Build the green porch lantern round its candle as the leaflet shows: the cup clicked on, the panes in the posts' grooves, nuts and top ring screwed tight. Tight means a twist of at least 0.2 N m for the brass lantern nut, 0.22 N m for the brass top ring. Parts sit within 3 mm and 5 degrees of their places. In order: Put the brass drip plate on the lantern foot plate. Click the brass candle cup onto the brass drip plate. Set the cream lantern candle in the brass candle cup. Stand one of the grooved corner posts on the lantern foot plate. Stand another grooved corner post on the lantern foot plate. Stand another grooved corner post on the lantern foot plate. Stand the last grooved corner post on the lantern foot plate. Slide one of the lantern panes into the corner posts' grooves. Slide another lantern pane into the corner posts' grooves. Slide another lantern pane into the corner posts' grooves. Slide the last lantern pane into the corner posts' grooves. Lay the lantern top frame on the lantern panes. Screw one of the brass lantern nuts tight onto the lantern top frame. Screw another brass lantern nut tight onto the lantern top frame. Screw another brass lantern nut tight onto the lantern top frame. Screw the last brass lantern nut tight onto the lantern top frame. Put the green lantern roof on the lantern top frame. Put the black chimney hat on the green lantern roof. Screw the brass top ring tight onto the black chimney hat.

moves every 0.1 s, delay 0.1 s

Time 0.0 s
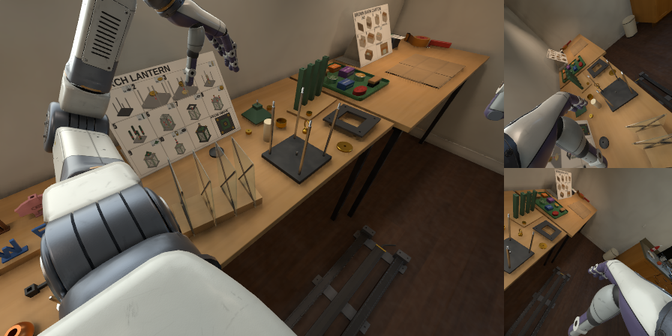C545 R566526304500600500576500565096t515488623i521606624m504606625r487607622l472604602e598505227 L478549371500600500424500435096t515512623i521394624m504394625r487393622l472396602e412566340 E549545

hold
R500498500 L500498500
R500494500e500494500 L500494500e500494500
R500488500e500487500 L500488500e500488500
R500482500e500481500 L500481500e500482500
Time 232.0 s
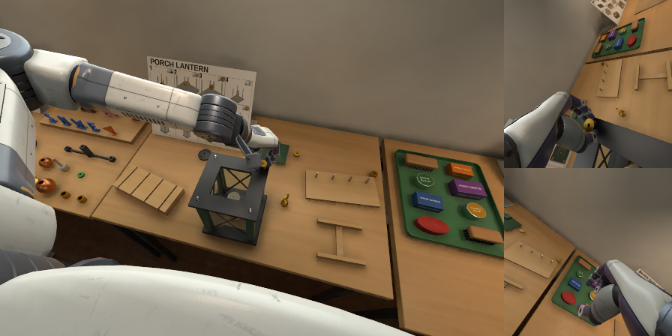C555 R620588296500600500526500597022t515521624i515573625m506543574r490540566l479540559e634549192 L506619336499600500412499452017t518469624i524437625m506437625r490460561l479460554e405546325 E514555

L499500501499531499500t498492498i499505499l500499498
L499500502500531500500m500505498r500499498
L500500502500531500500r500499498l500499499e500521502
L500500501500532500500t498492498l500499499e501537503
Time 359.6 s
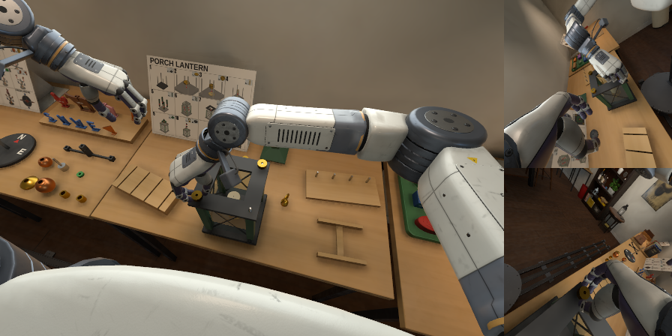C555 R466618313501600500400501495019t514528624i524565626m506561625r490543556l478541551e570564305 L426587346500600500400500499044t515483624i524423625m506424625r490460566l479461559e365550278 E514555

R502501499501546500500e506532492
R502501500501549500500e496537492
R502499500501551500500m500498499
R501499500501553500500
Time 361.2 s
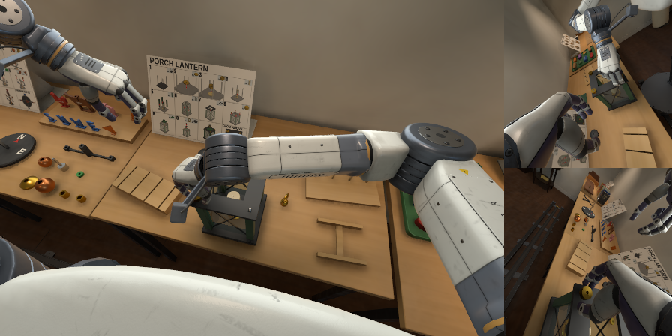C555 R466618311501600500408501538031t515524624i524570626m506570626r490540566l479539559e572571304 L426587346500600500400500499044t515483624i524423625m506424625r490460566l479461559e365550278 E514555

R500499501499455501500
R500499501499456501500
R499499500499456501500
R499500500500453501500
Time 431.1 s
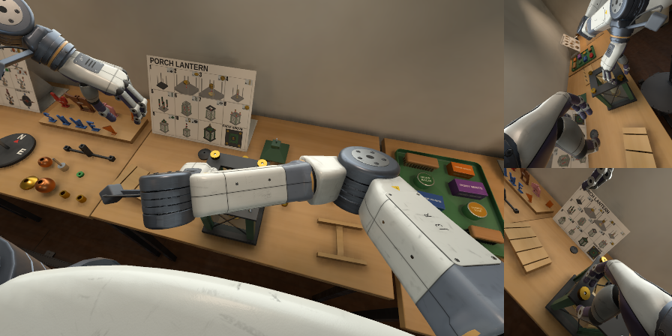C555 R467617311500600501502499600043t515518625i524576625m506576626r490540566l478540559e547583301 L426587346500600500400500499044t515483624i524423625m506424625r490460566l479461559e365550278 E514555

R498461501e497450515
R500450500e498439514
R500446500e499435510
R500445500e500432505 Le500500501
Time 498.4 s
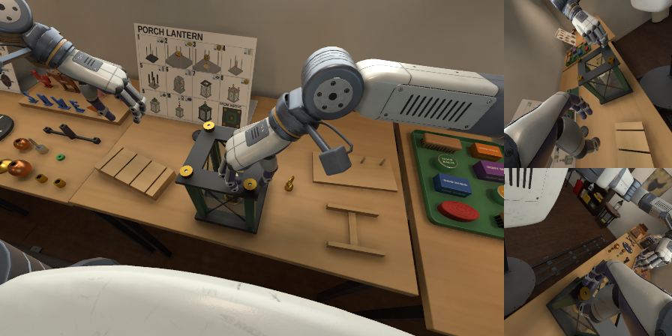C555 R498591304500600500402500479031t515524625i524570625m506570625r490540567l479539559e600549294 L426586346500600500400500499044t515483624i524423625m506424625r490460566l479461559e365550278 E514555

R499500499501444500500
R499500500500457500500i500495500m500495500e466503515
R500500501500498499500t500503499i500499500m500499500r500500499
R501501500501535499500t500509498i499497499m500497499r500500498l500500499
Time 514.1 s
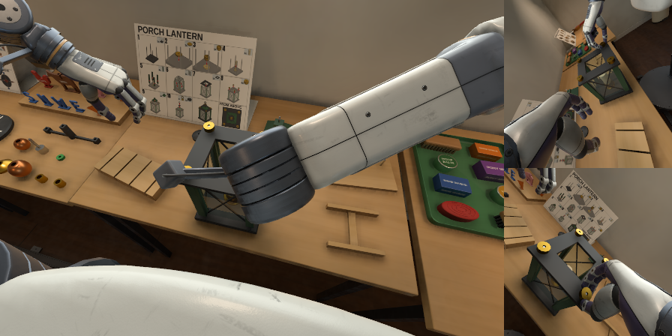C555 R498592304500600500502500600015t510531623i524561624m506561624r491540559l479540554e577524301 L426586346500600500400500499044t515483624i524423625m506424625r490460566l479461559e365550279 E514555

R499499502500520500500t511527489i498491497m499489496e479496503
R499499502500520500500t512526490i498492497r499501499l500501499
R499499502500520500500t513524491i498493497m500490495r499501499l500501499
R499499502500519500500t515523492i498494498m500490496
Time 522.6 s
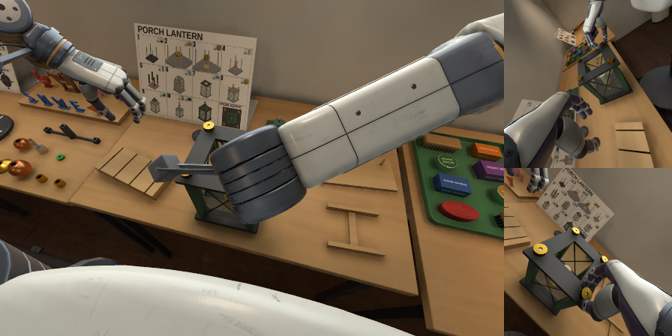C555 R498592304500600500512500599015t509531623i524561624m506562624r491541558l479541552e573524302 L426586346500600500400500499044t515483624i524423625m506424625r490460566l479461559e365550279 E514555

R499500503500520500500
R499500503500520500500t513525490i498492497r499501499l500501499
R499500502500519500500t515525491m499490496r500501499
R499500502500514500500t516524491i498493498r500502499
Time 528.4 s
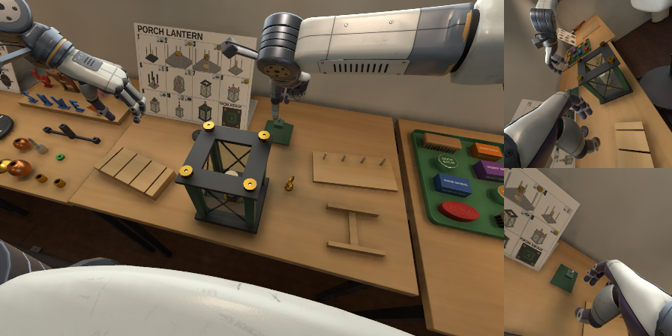C555 R517594364500600500537500593051t515513624i523580625m506580625r490540566l478539560e580527300 L426586346500600500400500499044t515483624i524423625m506424625r490460566l479461559e365550278 E514555

R509533548501495501500e488529510
R509537544501496501500e486531509
R507540538501496500500e484532508
R504539526e485528506
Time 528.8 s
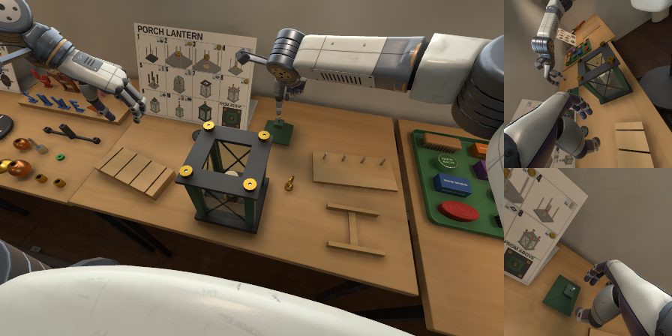C555 R522610385500600500530500595051t515513624i523580625m506580625r490540566l478539560e574542305 L426586346500600500400500499044t515483624i524423625m506424625r490460566l479461559e365550278 E514555

R501535514
R499521505
R499508501
hold
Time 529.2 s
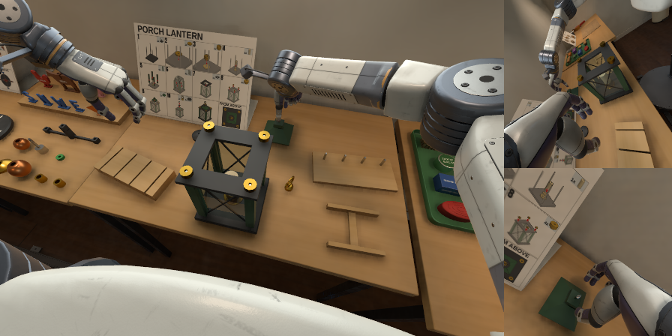C555 R523619389500600500529500596051t515513624i523580625m506580625r490540566l478539560e571549306 L426586346500600500400500499044t515483624i524423625m506424625r490460566l479461559e365550278 E514555

hold
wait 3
R499500500
hold
hold
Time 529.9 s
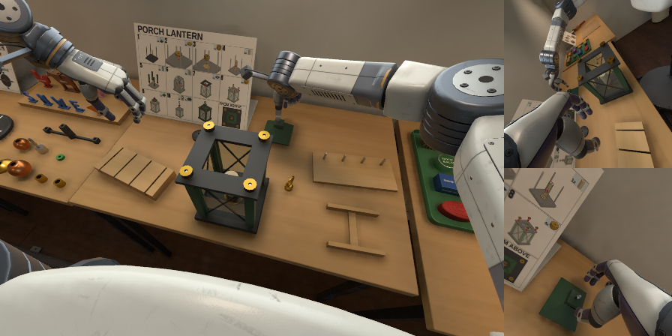C555 R522620389500600501529499596051t515513624i523580625m506580625r490540566l478539560e571549306 L426586346500600500400500499044t515483624i524423625m506424625r490460566l479461559e365550278 E514555

R500502500
R501513500
R501525501500499500500
R501528501
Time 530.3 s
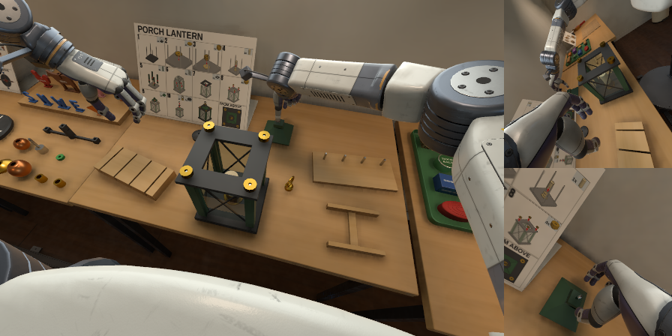C555 R522621389500600501529499596051t515513624i523580625m506580625r490540566l478539560e571550306 L426586346500600500400500499044t515483624i524423625m506424625r490460566l479461559e365550279 E514555

R500523501
R500515500
R500509499
R500504500
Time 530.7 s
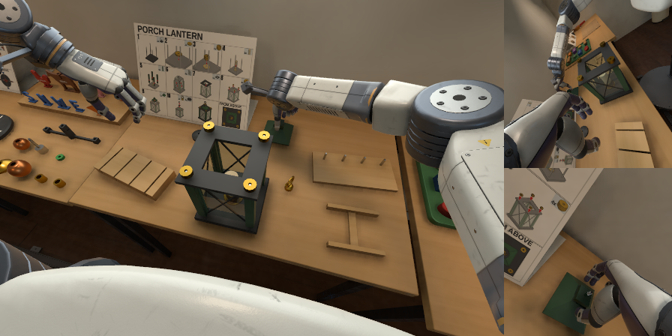C555 R522631389500600500528500596051t515513624i523580625m506580625r490540566l478539560e569556306 L426586346500600500400500499044t515483624i524423625m506424625r490460566l479461559e365550278 E514555

hold
hold
Rt500506500i500495500m500495500
hold
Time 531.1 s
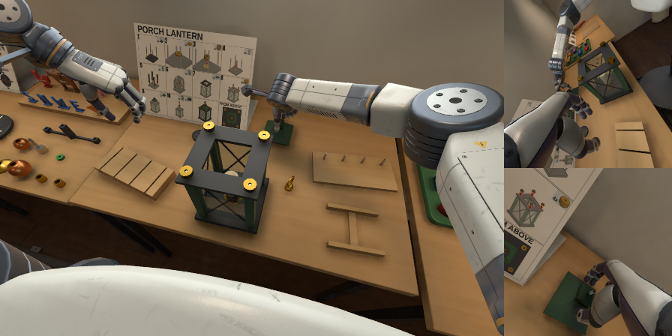C555 R522632389500600500528500596050t515514624i523579625m506579625r490540566l478539560e569557306 L426586346500600500400500499044t515483624i524423625m506424625r490460566l479461559e365550278 E514555

Rt500506500i500495500
Rt500504500i500495500m500496500
Rt500504500i500495500m500496500
Ri500495500m500496500
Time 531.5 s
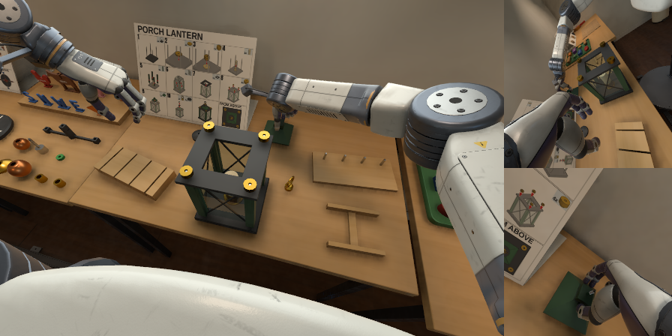C555 R522632389500600500528500596038t515520624i523573625m506574625r490540566l478539560e569557306 L426586346500600500400500499044t515483624i524423625m506424625r490460566l479461559e365550278 E514555

Rt500504500i500495500m500496500
Rt500504500i500495500m500496500
Rt500499500i500495500m500496500
Rt500499500i500499500m500496500
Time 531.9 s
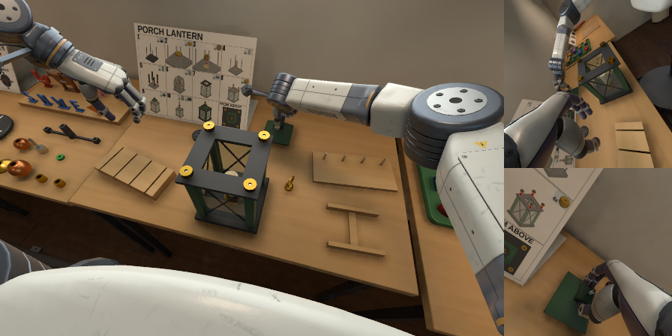C555 R523632389500600501528500596030t515522625i524567626m506568625r490540566l478539560e569557306 L426586346500600500400500499044t515483624i524423625m506424625r490460566l479461559e365550278 E514555

Rm500496501
Rm500498500
Rt501511498i500494498m500497498r500500499l501500499
Rt502521495i499489497m500492496r500500497l501500497
R500499500t502527492i498486496m500489495
R500495500r500500497l501500497
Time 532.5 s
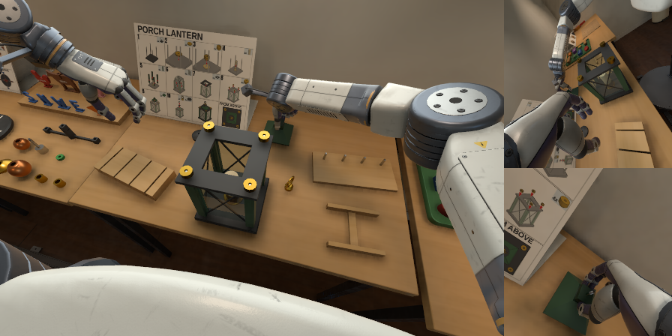C555 R523632389500600500528500596027t515524624i524566625m506567625r490540564l479539558e569557306 L426586346500600500400500499044t515483624i524423625m506424625r490460566l479461559e365550278 E514555

R500489500m500488495r500500497l501500497e502491500
R500482500i498486496e503487500
R500479500r500500497l500500498e503485500
R500484500r500500497l500500498
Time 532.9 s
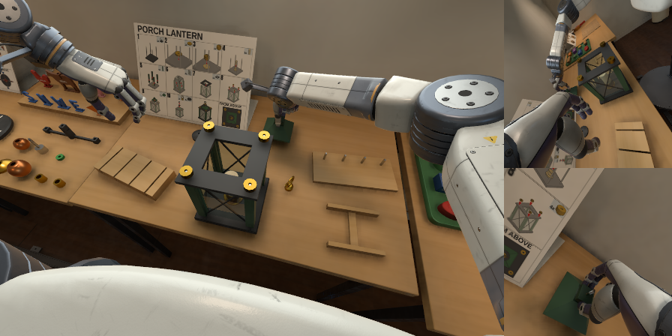C555 R523627389500600501528500596026t515524624i523566625m507566625r490540561l479539555e570554306 L426586346500600500400500499044t515483624i524423625m506424625r490460566l479461559e365550278 E514555

hold
Rr500501498l500501498
hold
hold
R505478497t503525492r499501499l500501499
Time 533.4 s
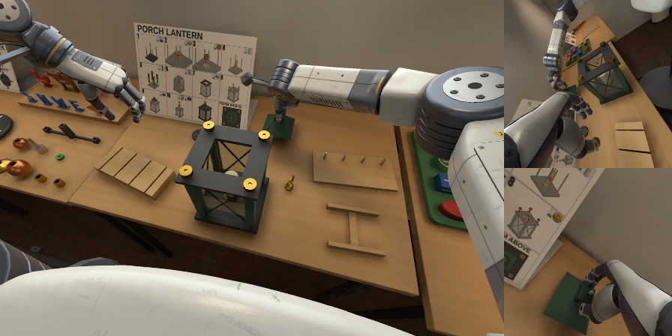C555 R523624389500600500529500596026t515524624i523565625m507566625r490540558l479540552e570551306 L426586346500600500400500499044t515483624i524423625m506424625r490460566l479461559e365550278 E514555

R509457494
R510443491
R506445486m499488495r500501499l500501499e518466492
R500445481e515465491
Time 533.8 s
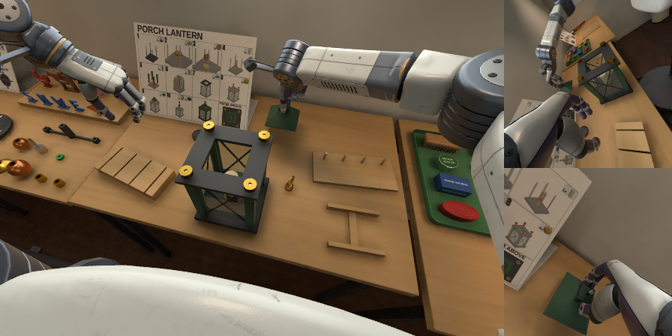C555 R526608386500600501529499596026t515525624i523566625m507566625r490541557l478541551e578540304 L426586346500600500400500499044t515483624i524423625m506424625r490460566l479461559e365550278 E514555

R492449474e512466490
R485456468e508469490
R480458464500499501500e504470491
R476463461e501473491
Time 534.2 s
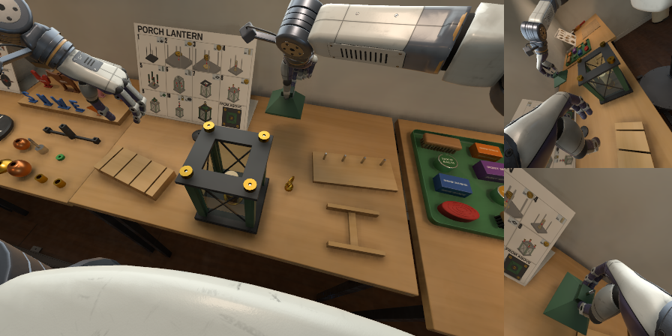C555 R522588375500600501528499596026t515525624i523566626m507566625r490542556l478542551e582527300 L426586346500600500400500499044t515483624i524423625m506424625r490460566l479461559e365550278 E514555

R474467459e495475493
R472472458e492478494
R470475457e489479495
R469480456e485481496
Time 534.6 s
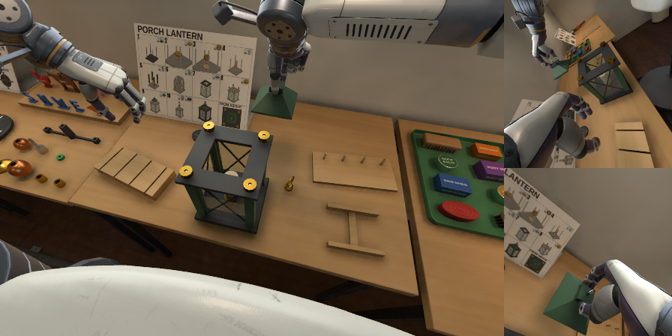C555 R512576360499600502528499596026t515525624i523566626m507566625r490542556l478542551e580519297 L426586346500600500400500499044t515483624i524423625m506424625r490460566l479461559e365550278 E514555

R467484454e482482497
R466491454e479486499
R465497454e475488500
R466506456t504525493r500501500e472493502
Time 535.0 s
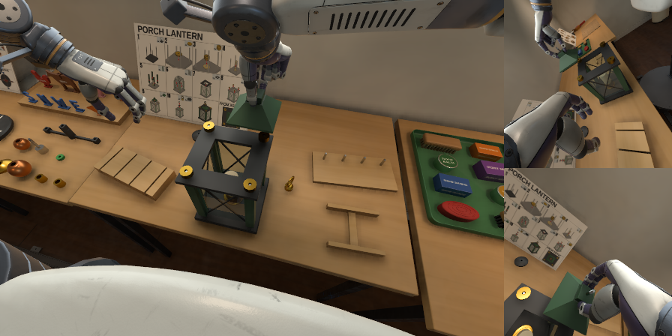C555 R499570342499600502528499596026t515525624i523566626m507566625r490542556l478542551e574512296 L426586346500600500400500499044t515483624i524423625m506424625r490460566l479461559e365550278 E514555

R469513459
R478519472e480510508
R488522485e489522512
R496516495
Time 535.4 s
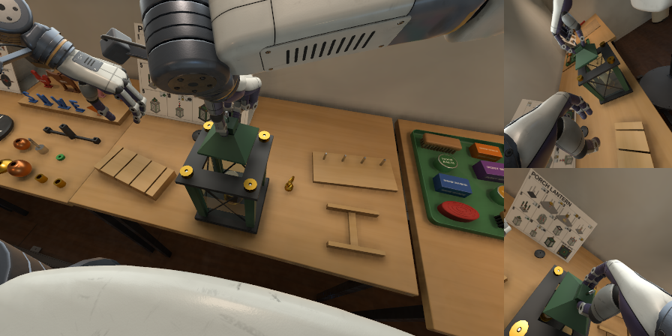C555 R487576325499600501528499596026t516524624i523566626m507566625r490543556l478542551e562514300 L426586346500600500400500499044t515483624i524423625m506424625r490460566l479461559e366550279 E514555

hold
hold
hold
hold
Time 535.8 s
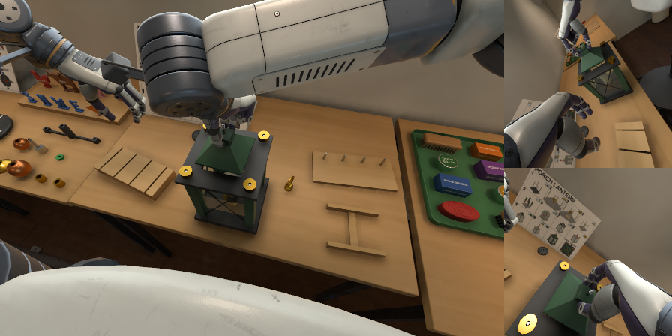C555 R486578324499600501528499596026t516524624i523566626m507566625r490543556l478542551e562516300 L426586346500600500400500499044t515483624i524423625m506424625r490460566l479461559e365550278 E514555

hold
hold
R501499501
hold
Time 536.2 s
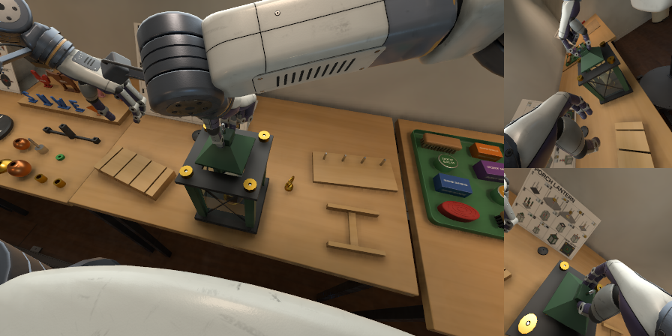C555 R486578324499600501528499596026t516524624i523566626m507566625r490543556l478542551e562516300 L426586346500600500400500499044t515483624i524423625m506424625r490460566l479461559e365550278 E514555

hold
hold
R500500499500498500500
R499501499500497500500
R499502499500497501500
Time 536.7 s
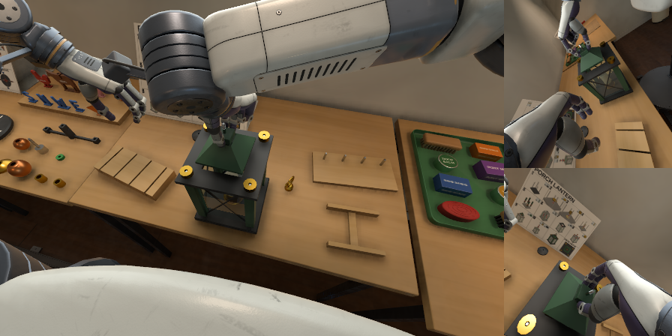C555 R486578324499600501526499597026t516524624i523566626m507566625r490543556l478542551e562516300 L426586346500600500400500499044t515483624i524423625m506424625r490460566l479461559e365550278 E514555

R500502499500497501500
R500501499
hold
hold
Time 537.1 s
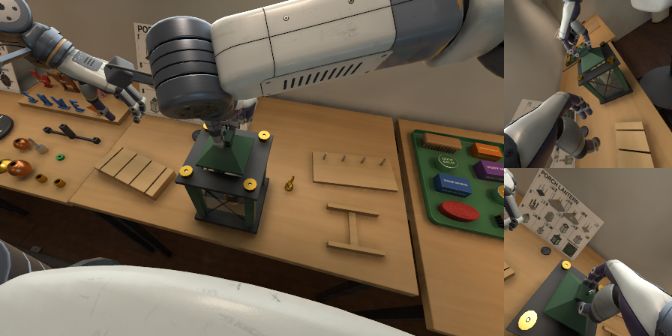C555 R486579324498600501523500597026t516524624i523566626m507566625r490543556l478542551e563517300 L426586346500600500400500499044t515483624i524423625m506424625r490460566l479461559e365550278 E514555

hold
hold
R500499499t502525492i499486496m499489496
hold
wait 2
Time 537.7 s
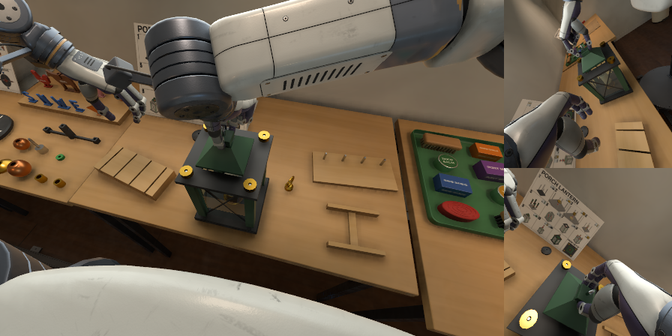C555 R486579324498600501523500597026t515524624i524566626m506566625r490543556l478542551e563517300 L426586346500600500400500499044t515483624i524423625m506424625r490460566l479461559e365550278 E514555

R500500500
hold
R501501500
R501502500
R500502500
R500503500
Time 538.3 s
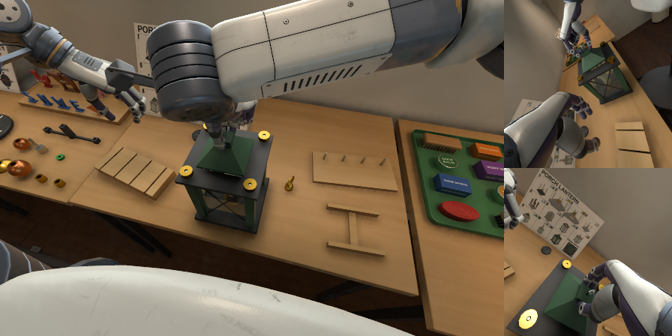C555 R486580324498600501523500597026t515525624i524566626m506566625r490543556l478542551e563517300 L426586346500600500400500499044t515483624i524423625m506424625r490460566l479461559e365550278 E514555

R500503500
R500503500t502525492i498485496m500488496
R500504500
R500506500e499508503
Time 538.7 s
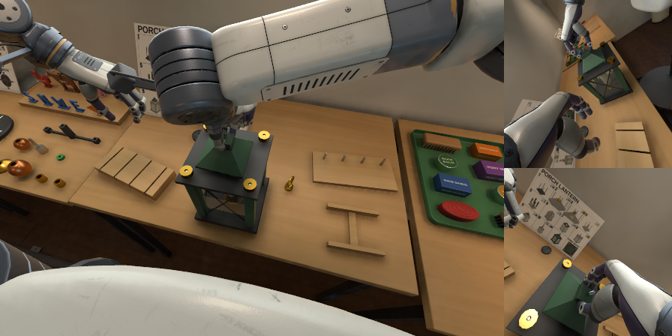C555 R486581324498600501523499597025t515525624i524564626m507565625r490543556l478542551e563518301 L426586346500600500400500499044t515483624i524423625m506424625r490460566l479461559e365550279 E514555

R499499500e500500500
hold
hold
hold
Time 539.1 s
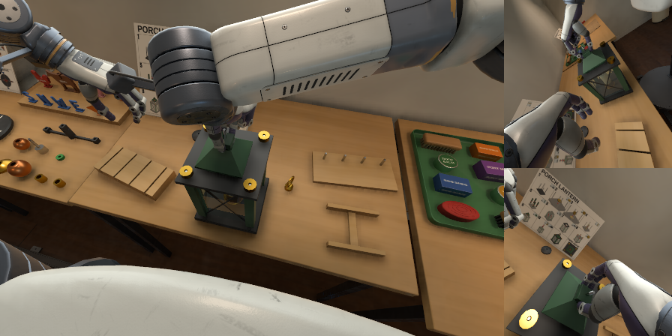C555 R486581324498600501523499597026t516524625i525565626m507565625r490543556l478542551e563518301 L426586346500600500400500499044t515483624i524423625m506424625r490460566l479461559e365550278 E514555

hold
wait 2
R500499500
hold
R501499500500500499500
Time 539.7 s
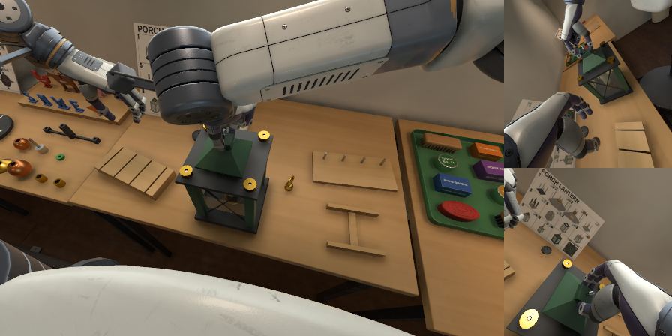C555 R486581324498600501523499597026t515524625i525565626m507565625r490543556l478542551e563518301 L426586346500600500400500499044t515483624i524423625m506424625r490460566l479461559e365550278 E514555

R502499500
R503499500500500499500
R503499500499500499500
hold
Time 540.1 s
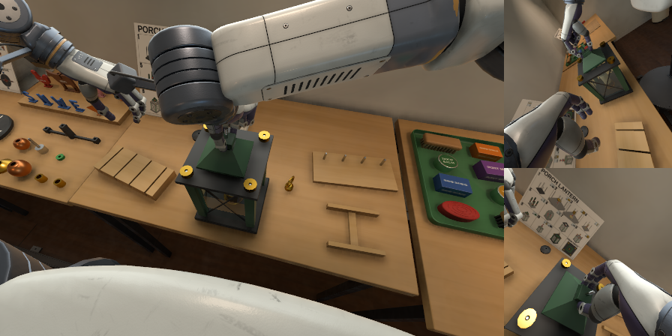C555 R487581324500600501523499597026t515524625i525565626m507565625r490543556l478542551e564517301 L426586346500600500400500499044t515483624i524423625m506424625r490460566l479461559e365550278 E514555

R500500500500500499500
R499501500t503528491i497485495
R499502500500500498500
R499502500499500498500
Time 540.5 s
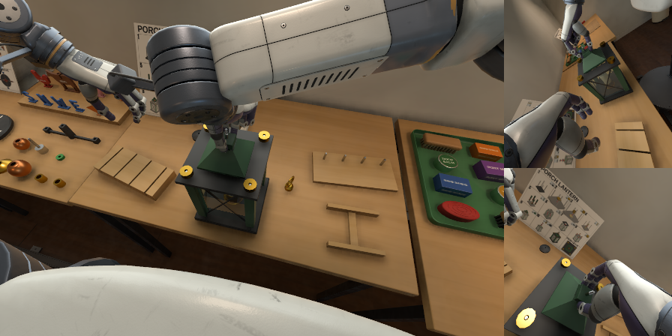C555 R487581324501600500523499597026t516524625i524565626m507565625r490543556l478542551e563517301 L426586346500600500400500499044t515483624i524423625m506424625r490460566l479461559e365550278 E514555

R499502500499499498500
R499502501
R500503500500500499500
R500503500e500507503
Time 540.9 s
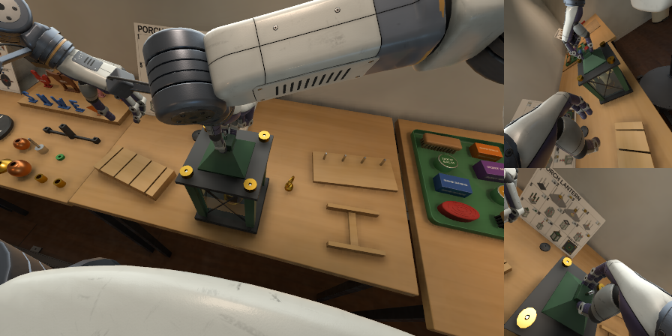C555 R486582324503600500523500597026t516524625i524565626m507565625r490543556l478542551e562518301 L426586346500600500400500499044t515483624i524423625m506424625r490460566l479461559e365550278 E514555

R500503500e501510504
R501499500e500497499
hold
R500500500
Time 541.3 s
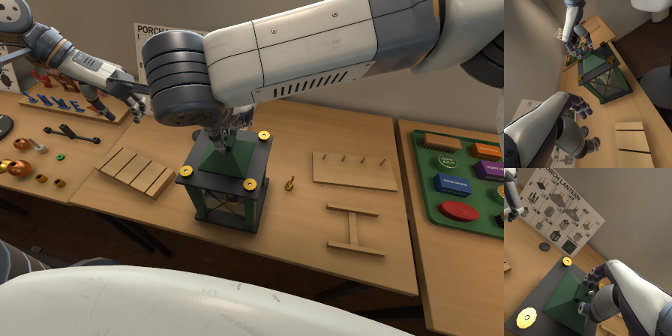C555 R487582324504600500523499597026t516524625i524565626m507565625r490543556l478542551e561518301 L426586346500600500400500499044t515483624i524423625m506424625r490460566l479461559e365550278 E514555

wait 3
Rt501519495i498490497m499492497
Rt500504499i500498499m500498499
Rt500498500i500502500m500501500
Rt500497500i500504500m500504500
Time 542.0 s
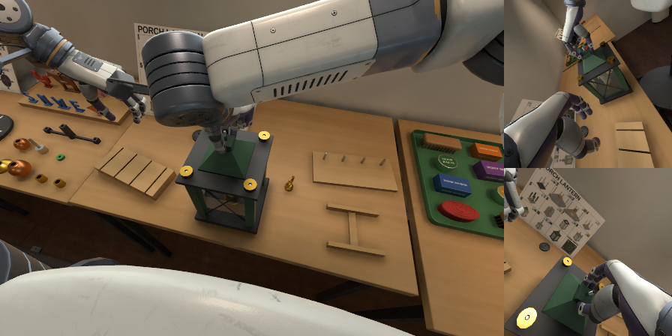C555 R486582324504600500523499597028t516523625i524566626m507566625r490543556l478542551e561518301 L426586346500600500400500499044t515483624i524423625m506424625r490460566l479461559e365550278 E514555

Rt500495500i500509500m500507500r500500501l500500501
Rt499489499i500513499m500513500r500499502l500499503
Rt499493499i500510499m500510500r500498506l501497504
Rt499497500i499505500r500499504l500499504
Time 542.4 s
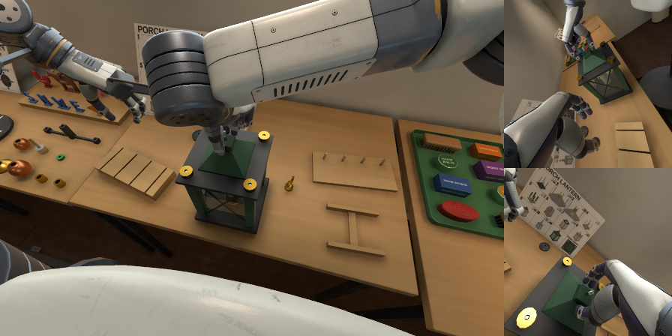C555 R486582324503600500523500597049t515513624i524578625m507578625r490542559l478540553e561518301 L426586346500600500400500499044t515483624i524423625m506424625r490460566l479461559e365550278 E514555

Rt500502500m499501500l500499502
Ri500499500r500500502l500500502
hold
R500498500r500500502l501500502
R500497500r500500502
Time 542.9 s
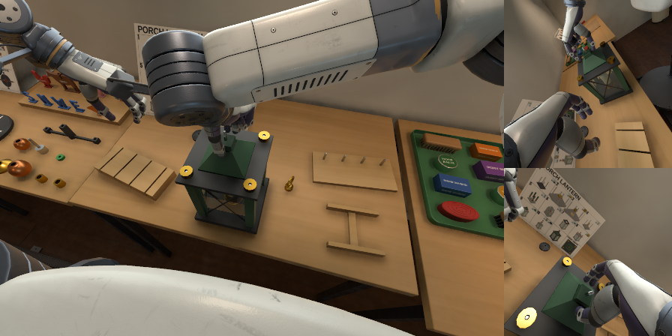C555 R486582324503600500523500597048t515515624i524578625m506579625r490541562l478539556e561518301 L426586346500600500400500499044t515483624i524423625m506424625r490460566l479461559e365550278 E514555

R500497500r500500502l500500502
Rr500500502l500500502
hold
Rr500499501
